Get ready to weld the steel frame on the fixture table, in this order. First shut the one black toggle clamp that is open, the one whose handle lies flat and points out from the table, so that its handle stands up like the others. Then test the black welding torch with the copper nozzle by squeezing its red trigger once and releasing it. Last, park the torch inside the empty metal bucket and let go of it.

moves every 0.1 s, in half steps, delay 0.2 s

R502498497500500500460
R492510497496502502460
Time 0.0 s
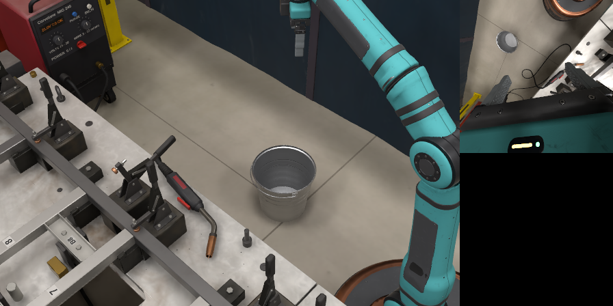C548 R531726554500600500500500400110

R475528496488508506460
R454548497477512510473
R440560499470516512500
R430568499466518514500
R426574498463520514500
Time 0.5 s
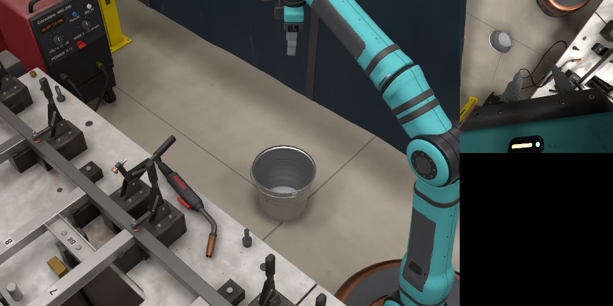C548 R526732553496600491496491400059

R421574497462520516500
R421574497462522516500
R420574498464522517500
R420574498464522517500
R418574497461520518500
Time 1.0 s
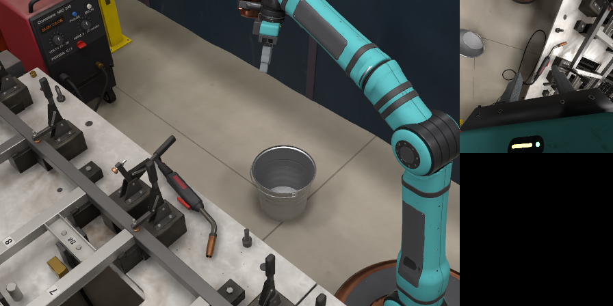C548 R508749554482592466483463408059

R416574497461520518500
R414574499461522518500
R413572498464522517500
R413572498462522516500
R412572499462522516500
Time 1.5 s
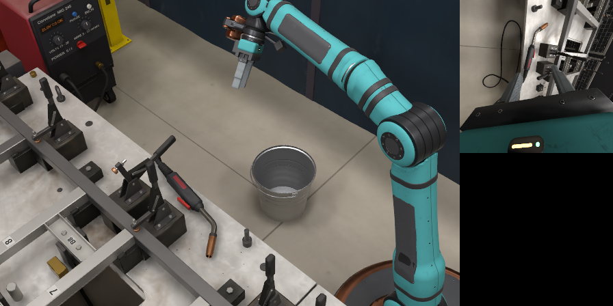C548 R490766554464576446476436427059

R412574499462522516500
R412572499464522517500
R410572495464522517500
R409572492464522517500
R409570490465520516500
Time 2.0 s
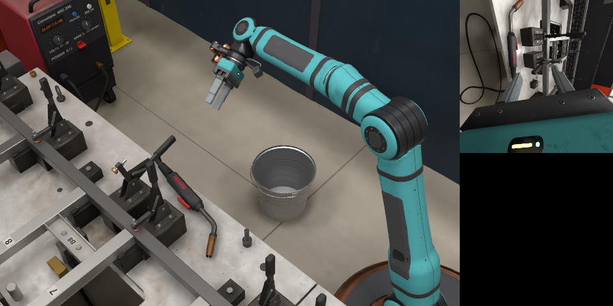C548 R468784554445551433476414455059

R411566487469518514500
R421558484473516512500
R432548483480514510500
R454532484487510507500
R477516490
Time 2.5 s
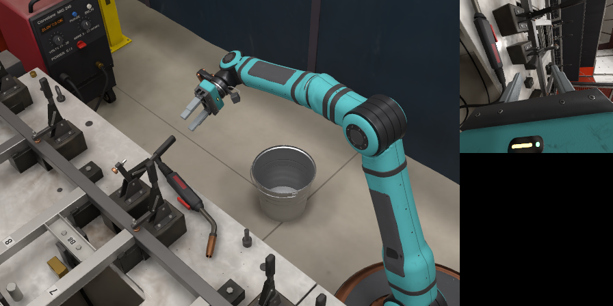C548 R450798552433530432480405478059

R494504495
hold
hold
hold
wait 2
R502494497
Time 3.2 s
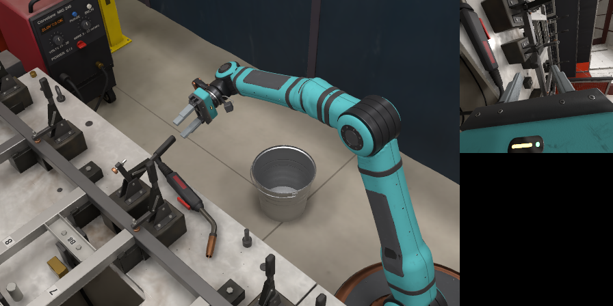C548 R445802550430526433482403482059

hold
R502494497
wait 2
R487504477
R469512455
R454520436
R451524433
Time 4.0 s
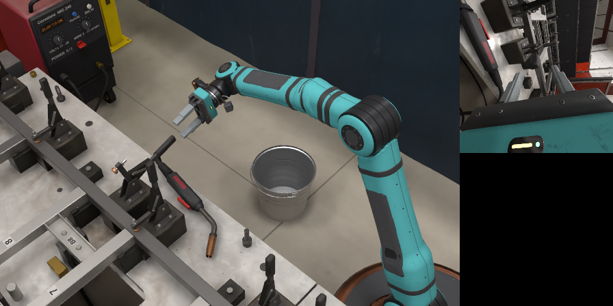C548 R444802549430526433482403482059

R454522439
R463520450
R477512467
hold
R499498494
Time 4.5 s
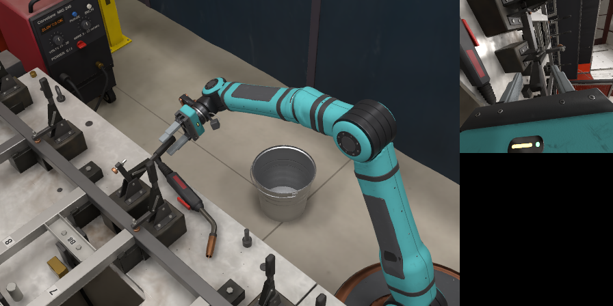C548 R434807537431526433482403482059

hold
hold
R501496498500500500460
R501496498500500500460
R501496498500500500460
R502496497500500500462
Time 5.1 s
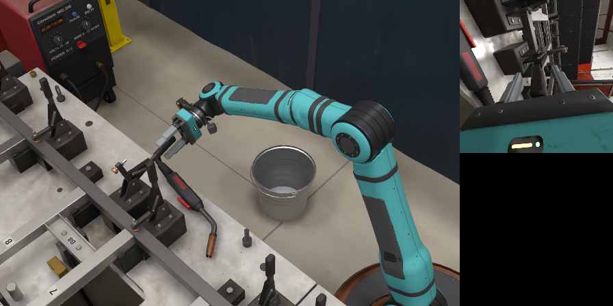C548 R433808535430526433481403482059

hold
hold
R502494497502500497500
R499484494509500492500
R496474492514500485500
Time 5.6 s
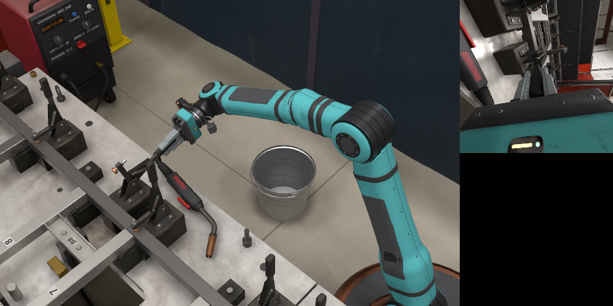C548 R433807535430526433482403482021

R493468489518500481500
R491464488520500478500
R488460486523500477500
R485458483525500474500
R482458481527500473500
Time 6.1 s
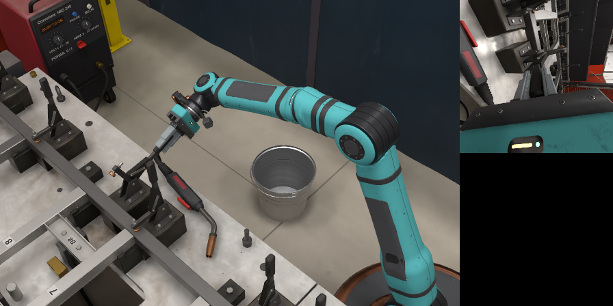C548 R432803534434540436471408472022

R477458477528502471500
R474458475529502469500
R471460472529502469500
R469462471528502471500
R468464470528504471500
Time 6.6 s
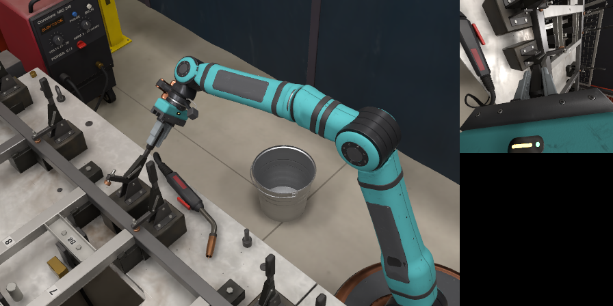C548 R428794530448568448452426452022

R468468470527504473500
R466470468527504473500
R465472467527504475500
R463474466527504475500
R462478468524502476500
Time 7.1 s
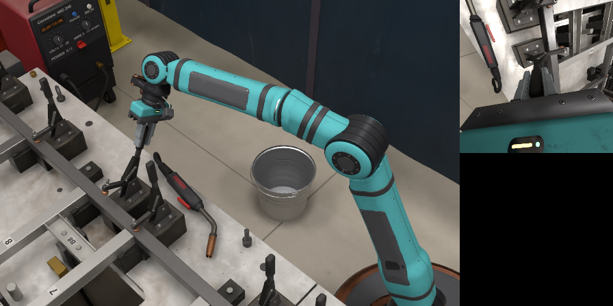C548 R422787523468589468437455437022

R465480470522502479500
R468482473519502482500
R473486476514504485500
R476488481509504492500
R483488489505504497500
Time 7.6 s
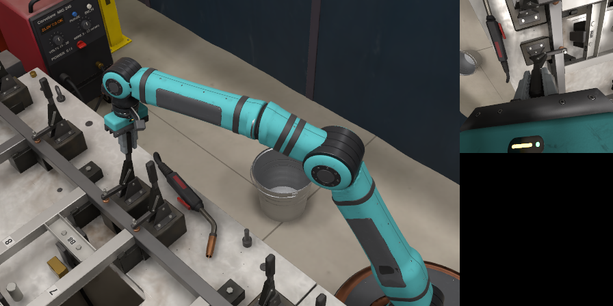C548 R414784516491599491430488430022

R488488493500504500500
R488488496499504502500
R488488496
hold
hold
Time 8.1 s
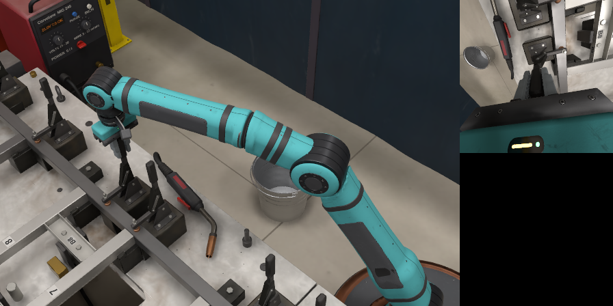C548 R411784513500600500429500429021

R489488494499504502540
R488488493500504503540
R489490494499502502540
R501496498499502502540
R509494502
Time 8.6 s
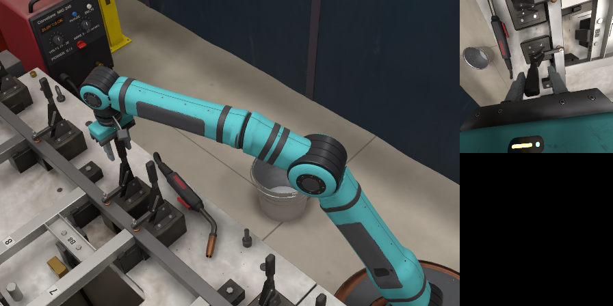C548 R409783512500600500428500430056

hold
R506492499
R507466501
R510432503
R518400509500502500500
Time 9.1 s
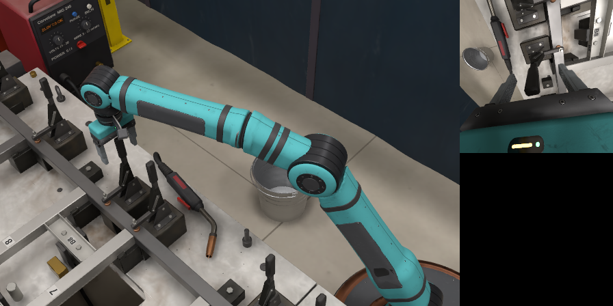C548 R410782512499600499428499431085

R530390513501504498500
R562410521501506498500
R594444526500508500500
R620480528500508500500
R627508526500510500500
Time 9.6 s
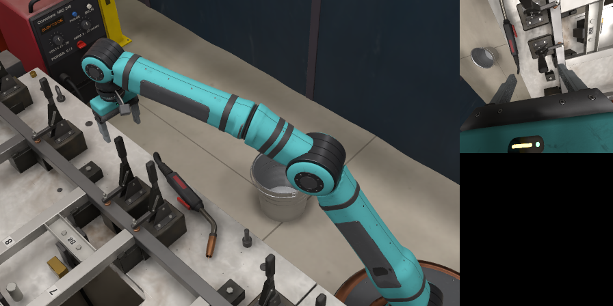C548 R417764516500600500426500432085

R621538521501510498500
R610564515501510498500
R589590509500508500500
R566610503500506500500
R540626501500506500500
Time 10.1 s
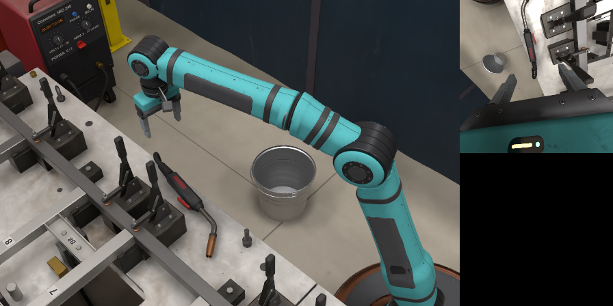C548 R443770521500600500421500438085

R522632497
R512634491503504500500
R506630489503504500500
R504622488502504501500
R501610493500504500500
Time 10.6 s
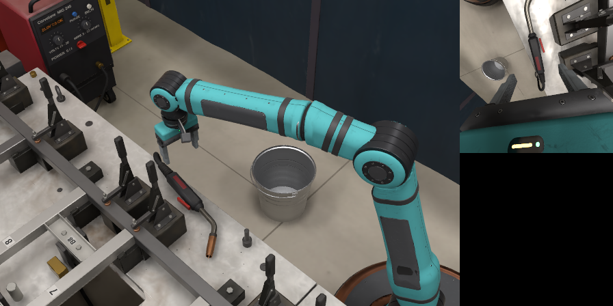C548 R450799521500600500419500441085

R502596494
R502582497500502500500
R502552497
R502524497
hold
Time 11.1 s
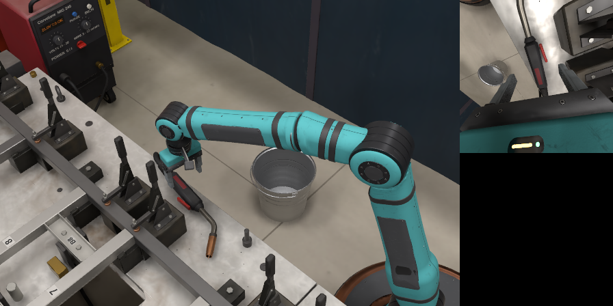C548 R450823520500600500418500443085

hold
hold
R502520501
R502544501500498500500
R502570501
R502578501500496500500
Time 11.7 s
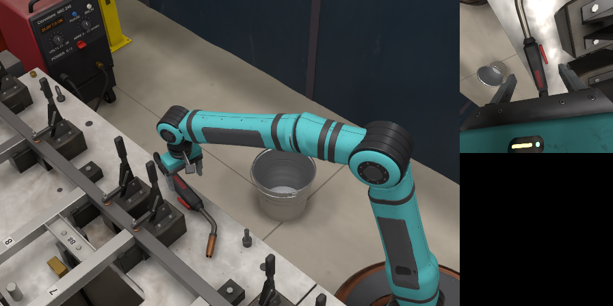C548 R450825519500600500418500443085

R502576501
R502566501502496501500
R500552500
R501542498
R502524497500498500500
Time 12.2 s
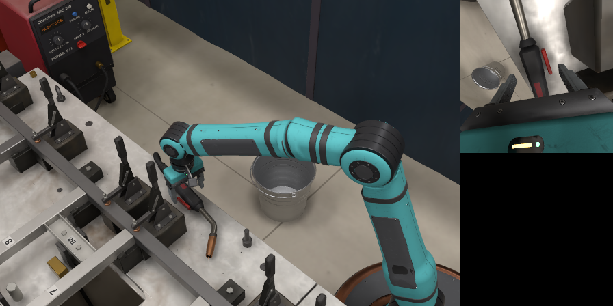C548 R450841520500600500419500441085

hold
hold
R501496498
hold
R501498498500500500460
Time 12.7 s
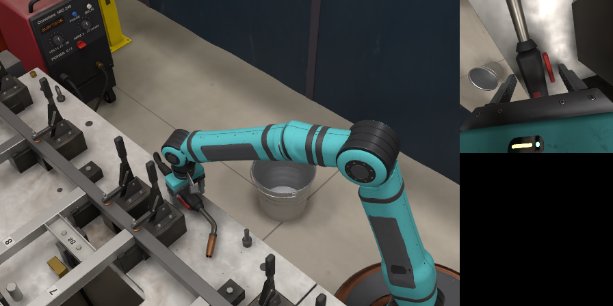C548 R450847520500600500420500440085

R501498498500500500460
R501498498500500500460
R501496498500500500460
R501496498500500500490
R501496498500500500490
R501496498500500500490
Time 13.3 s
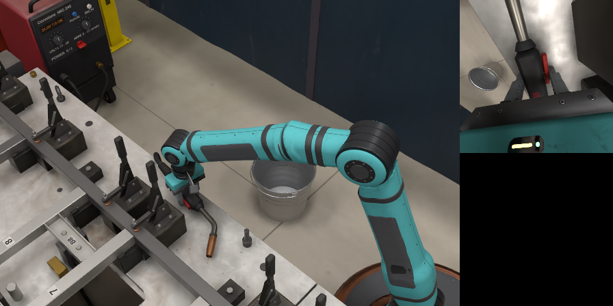C548 R450847520500600500420500440046

hold
hold
hold
hold
R501496498500500500528
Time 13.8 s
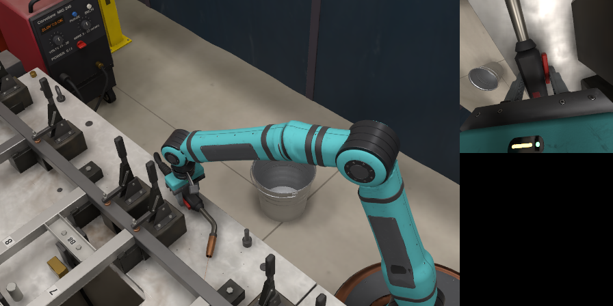C548 R450847520500600500420500440046

hold
hold
hold
R498496506
R487496520
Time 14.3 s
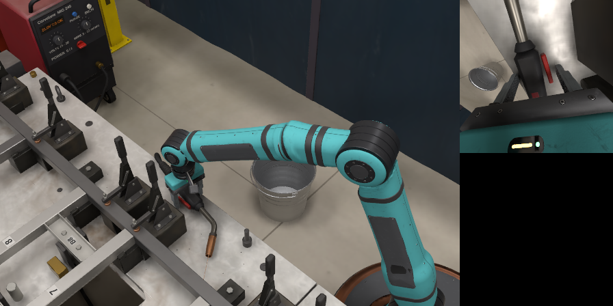C548 R450847520500600500420500440074

R476496534
R468496544
R470498545
R472496542
R480496532
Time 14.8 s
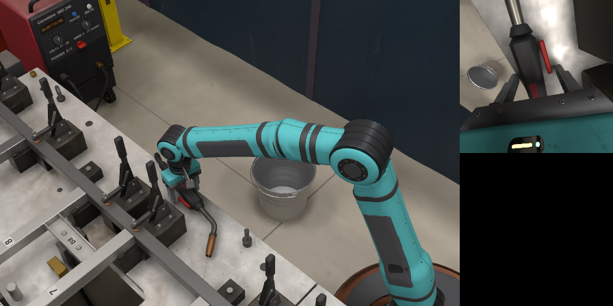C548 R446847525500600500420500440074

R489496517502500501500
hold
hold
hold
hold
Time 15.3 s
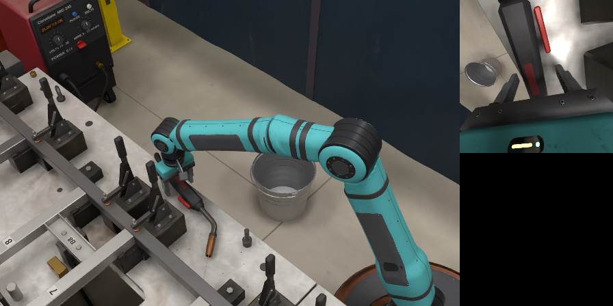C548 R442847532500600500420500440074

R501498498500500500460
R501498498500500500460
R501498498500500500460
R501496498500500500460
R501496498500500500490
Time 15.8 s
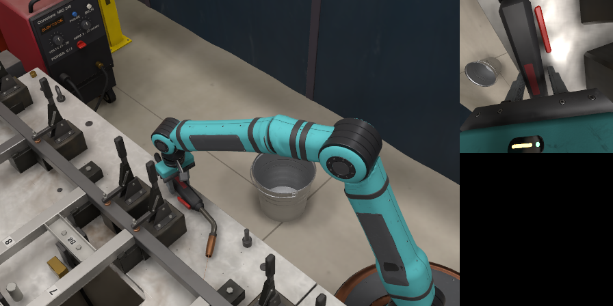C548 R442847532500600500420500440038

R501496498500500500490
R501484498500500500490
R501462498
R503434502
R509408507
R520396516
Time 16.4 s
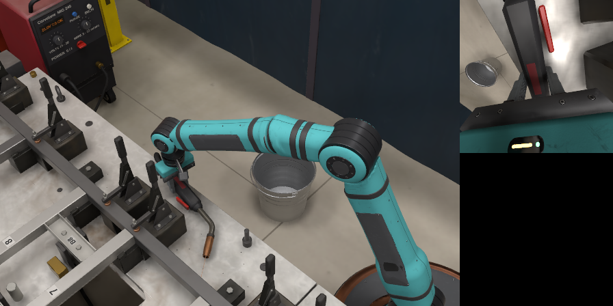C548 R442844532500600500420500441038

R530400523
R530422523
R519454515
hold
hold
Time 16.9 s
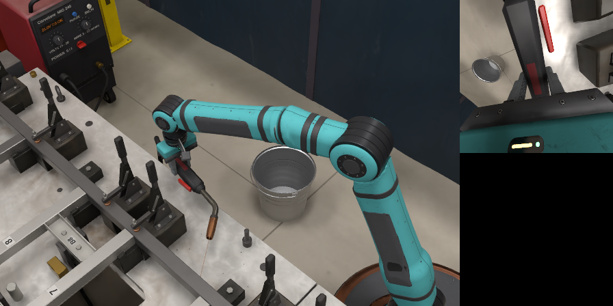C548 R446827535500600499420500440038

hold
hold
hold
hold
hold
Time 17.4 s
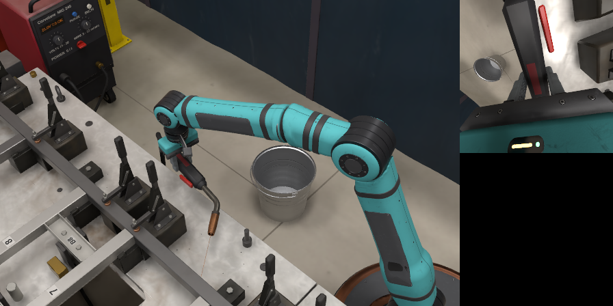C548 R447826536500600500420500440038

R503492500502500501500
hold
hold
hold
R518490522503502502500
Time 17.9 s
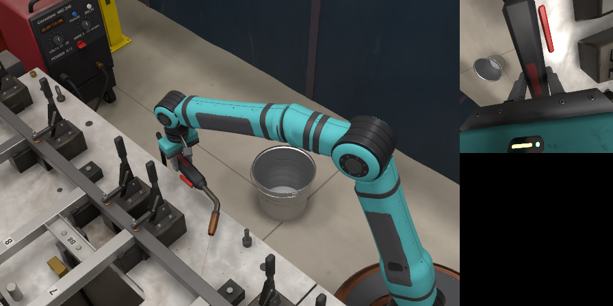C548 R447826536500600500420500440038

R535488546503506505500
R554490573505508507500
R565494586507510508500
R572500597507512508500
R573502605508512509500
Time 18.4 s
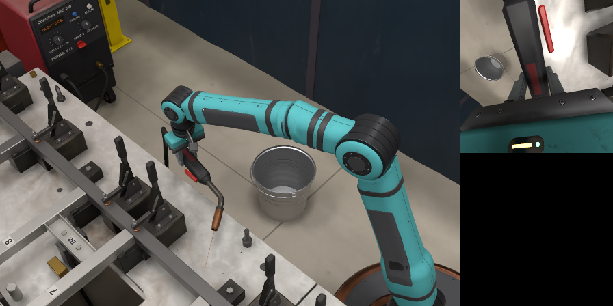C548 R453826545497600501418499443038

R575506612510512510500
R575512612513510510500
R573514611514510511500
R570514608514508511500
R569520607514508511500
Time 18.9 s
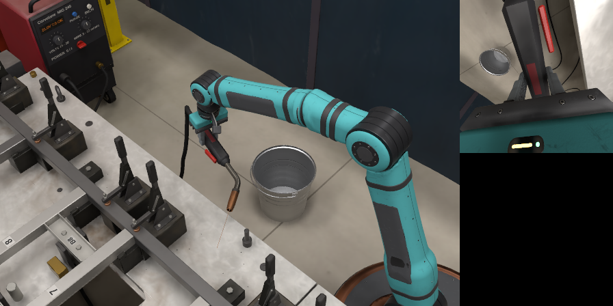C548 R467828566491599507414496450038

R567526606517508511500
R567530606520506510500
R567534606520506510500
R570540608521504509500
R568546611523502510500
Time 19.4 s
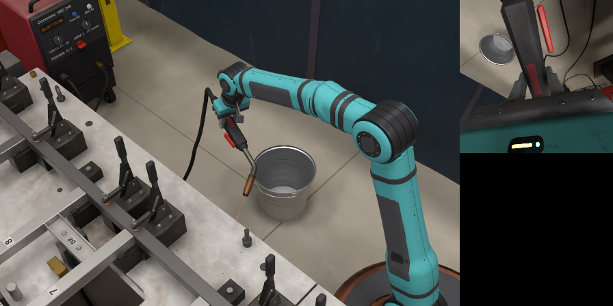C548 R482835590484597518412494454037

R566550610525502510500
R561552607525502510500
R558554604527500508500
R558556601526500505500
R557558603528500507500
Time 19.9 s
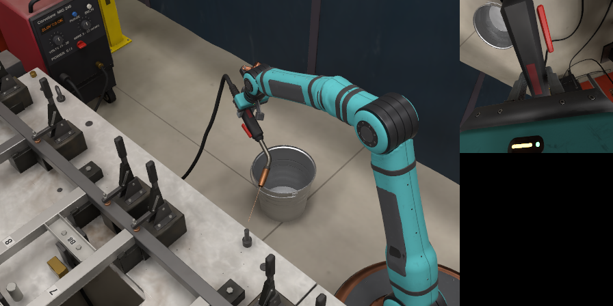C548 R496847615477591534411495454037

R558554604528500507500
R560554605529500505500
R558556604529500502500
R556562597527502501500
R554570590526502503500
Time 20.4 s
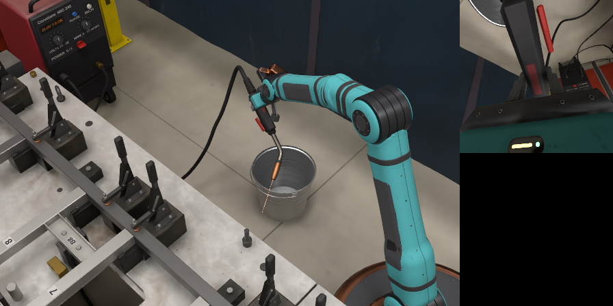C548 R509862638473582551412501452037

R550576585524502501500
R550582582524500501500
R546590577523500500500
R544596570520502500500
R542596560517502501500
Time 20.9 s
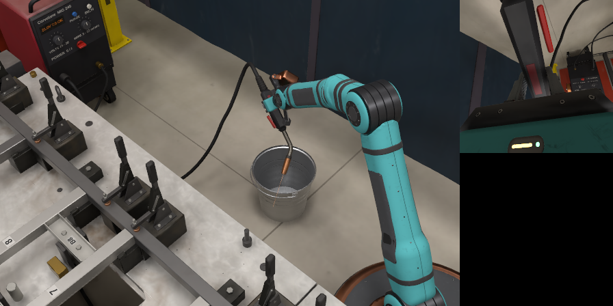C548 R520881660473570567412511453037

R536592551516502500500
R529582541513502500500
R521570529510502500500
R513542515
R508516506504500501500
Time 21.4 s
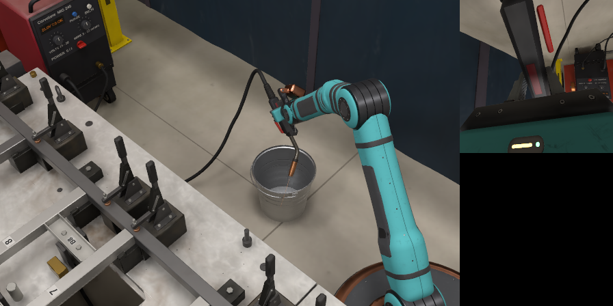C548 R528903673474562574412517455037

R503498500
hold
hold
R501492498503502502500
hold
